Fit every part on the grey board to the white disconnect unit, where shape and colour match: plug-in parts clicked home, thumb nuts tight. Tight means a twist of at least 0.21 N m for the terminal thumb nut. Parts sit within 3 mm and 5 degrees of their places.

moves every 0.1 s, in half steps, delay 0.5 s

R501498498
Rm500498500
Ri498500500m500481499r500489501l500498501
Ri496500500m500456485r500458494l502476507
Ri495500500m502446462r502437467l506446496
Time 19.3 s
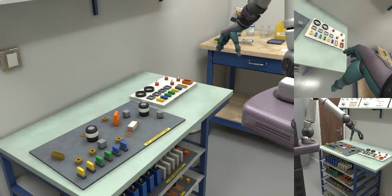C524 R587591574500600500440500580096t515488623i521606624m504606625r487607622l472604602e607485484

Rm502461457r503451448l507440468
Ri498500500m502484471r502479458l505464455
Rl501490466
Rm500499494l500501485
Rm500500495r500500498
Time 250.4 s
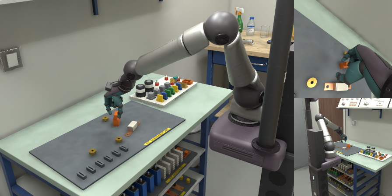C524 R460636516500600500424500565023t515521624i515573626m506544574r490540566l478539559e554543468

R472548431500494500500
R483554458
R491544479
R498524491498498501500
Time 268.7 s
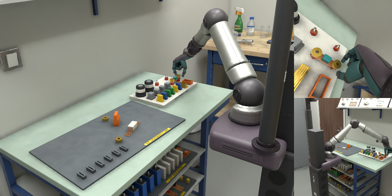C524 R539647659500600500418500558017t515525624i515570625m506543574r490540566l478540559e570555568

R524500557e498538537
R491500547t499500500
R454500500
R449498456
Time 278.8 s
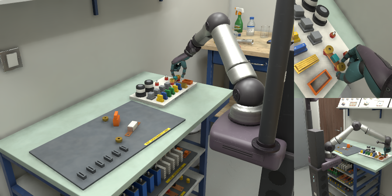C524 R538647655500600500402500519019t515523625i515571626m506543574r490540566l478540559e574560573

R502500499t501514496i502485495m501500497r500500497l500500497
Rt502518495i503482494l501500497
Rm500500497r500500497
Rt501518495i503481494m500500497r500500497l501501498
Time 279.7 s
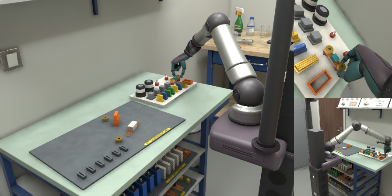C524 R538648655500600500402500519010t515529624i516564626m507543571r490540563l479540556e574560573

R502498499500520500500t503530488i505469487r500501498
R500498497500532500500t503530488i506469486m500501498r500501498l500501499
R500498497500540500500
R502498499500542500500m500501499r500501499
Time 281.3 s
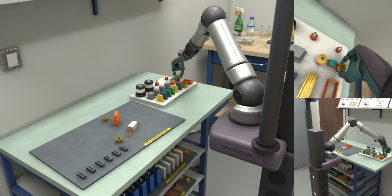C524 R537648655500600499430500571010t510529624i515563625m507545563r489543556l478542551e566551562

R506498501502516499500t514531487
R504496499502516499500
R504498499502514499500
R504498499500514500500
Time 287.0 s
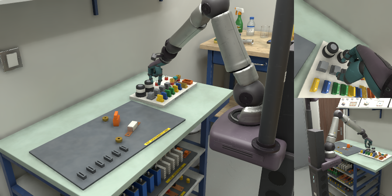C524 R503636602500600500430500572021t514522624i515572626m506543574r490540566l478539560e560533523

R461500376500480500500
R462498375500482500500
R465498376499482498500
R468498376499482498500
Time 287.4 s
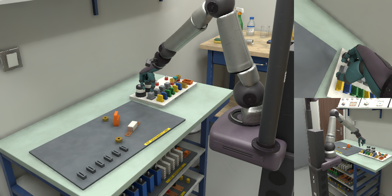C524 R493636581500600501422499563021t514522624i515572626m506543574r490540566l478539560e562531513

R472502375500480500500
R476508377498480501500
R480518389498482501500
R484528407498486501500
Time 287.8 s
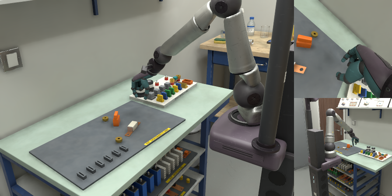C524 R486636559500600501415499553021t514522624i515572626m506543574r490540566l478539560e565529505

R490538432500488500500
R494540456500490500500
R500528480
R502514493
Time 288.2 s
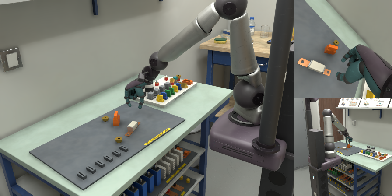C524 R480637536500600500410500543021t514522624i515572626m506543574r490540566l478539560e567529496

hold
hold
hold
hold
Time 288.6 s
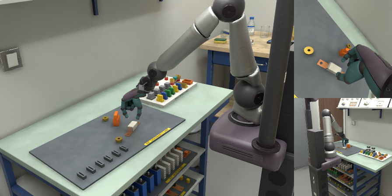C524 R478644525500600501407500536021t514522624i515572626m506543574r490540566l478539560e564531493

hold
R501498502
R502498503
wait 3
R503510500
R503520500
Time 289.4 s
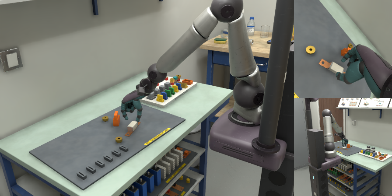C524 R478645524500600500407500536021t514522624i515572626m506543574r490540566l478539560e563531494

R503530500
R503530500
R503530500
R503528500498498501500
R502518499
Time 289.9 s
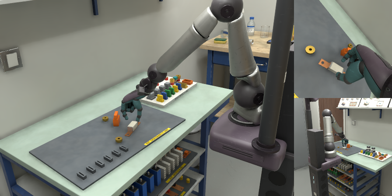C524 R478645524500600500407500536021t514522624i515572626m506543574r490540566l478539560e563531494

R503508500
R504502499500500500500
Rt501505500i500493500
R503498500
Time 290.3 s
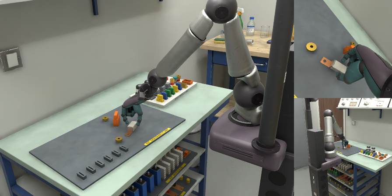C524 R478651524500600500407500536021t514522624i515572626m506543574r490540566l478539560e559532497

Rt500505500i500493499
Rt500504500i500493499
Rt500504500i500498500
Rt500503499i500496499
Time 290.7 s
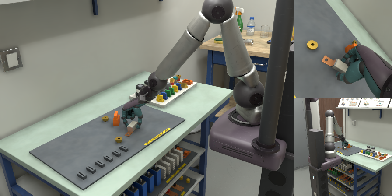C524 R478653524500600500406500535021t514522624i515572626m506543574r490540566l478539560e557533499

Rt500508498i501490497m500500498r500500498l501500498
Rt501513496i502485495m501500497r500500497
Rt501514496m500500497r500500497l501500497
Rt501515496i502486496m500500497r500500497
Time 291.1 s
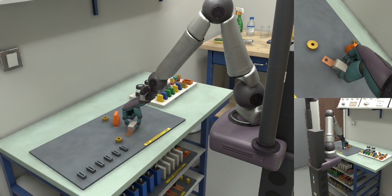C524 R478653524500600500406500535012t515527625i515565626m506543574r490540566l478539560e557533499

Rm500500497r500500497l501500497
Rm500500497r500500497
hold
Rm500500497r500501497l500500498
R503494500
R501478502m500500497r500501497l500501498
R501456504
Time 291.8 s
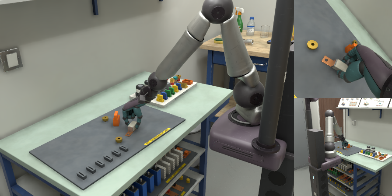C524 R478653524500600500406500535011t515528624i515564625m506543570r490540562l479539556e557533499

R502434516500502500500m500501498r499501498l500501499
R504420535500504500500e547486476
R504418565500506500500
R507422591500506500500m500501499r500501499l500501499
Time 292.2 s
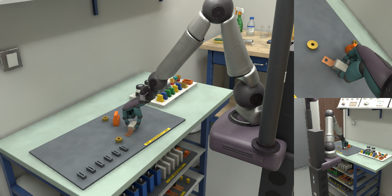C524 R478653524500600500406500535011t515528624i515564625m506544566r490541558l479539553e557533499

R509438614500508500500
R513454626500508500500
R517474631500508500500
R518486632500506500500
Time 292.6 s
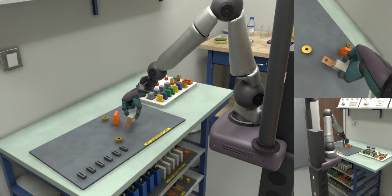C524 R478642528500600500407500537011t515528624i515564625m506544564r490542556l479540551e564530496

R521494633500506500500
R524498633501506502500
R528498632501508502500
R533498631501508502500e470516556
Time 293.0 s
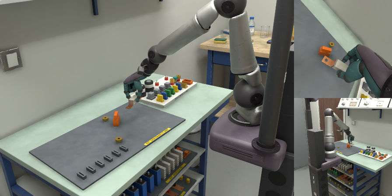C524 R480632548500600500409500541012t515528624i515564625m507545563r490543556l478541551e568529501

R536496629500508500500e470518556
R539496629500506500500e472522559
R542498627501506502500e477524563
R545498627501506502500
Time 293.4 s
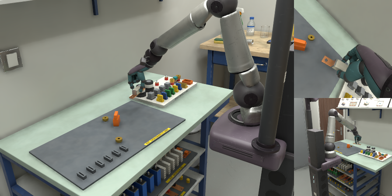C524 R483631572500600500410500544012t515528624i515564625m507545563r490543556l478541551e564530511

R549498626501508502500
R551498625500508500500
R554498623500508500500
R555498621501508502500
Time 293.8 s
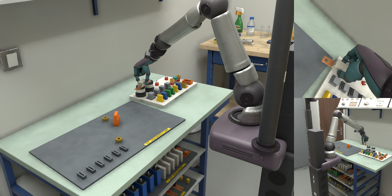C524 R489631595500600499412500548012t515528624i515564625m507545563r490543556l478541551e558533521

R558500619501506502500
R560504615503506500500
R557514605502506499500e496546571
R551524589500506500500
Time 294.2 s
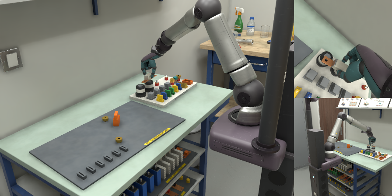C524 R497631618500600500415500552012t515528624i515564625m507545563r490543556l478541551e555538533

R537534565500506500500
R527536542
R513526520
hold
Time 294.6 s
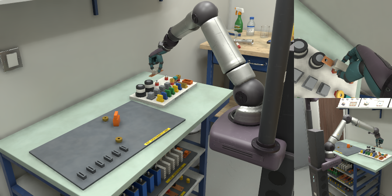C524 R507631639500600500417500555012t515528624i515564625m507545563r490543556l478541551e555545547

hold
hold
hold
hold
